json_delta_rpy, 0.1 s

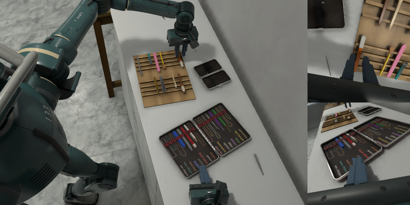R 536 100 818, -19 90 -39, 98 21 1, 0. L 408 570 836, 0 0 -100, -93 -36 0, 17. Base. Camera 422 -244 1747, -8 52 -85, 99 16 1

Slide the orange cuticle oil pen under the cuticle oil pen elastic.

{}
